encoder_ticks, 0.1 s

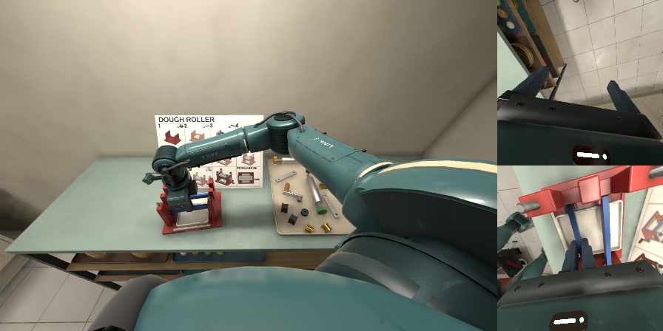R joints 79 16 -97 84 -99 79 1, 471 -32 78, 0 -1 -100, 93 -38 0, 8. L joints 96 102 -83 129 -83 100 -123, 275 419 253, 0 0 -100, -50 87 0, 110. Torso joints 450. Base. Head -31 43. Camera 100 -43 563, 62 -38 -69, -52 -86 0
2951,2234,943,3001,919,2952,2062,8,3137,3213,1106,3514,1105,3191,650,110,450,0,0,2048,1695,2540

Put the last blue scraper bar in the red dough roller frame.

2951,2234,943,3003,919,2952,2065,18,3137,3213,1106,3514,1105,3191,650,110,450,0,0,2048,1695,2540
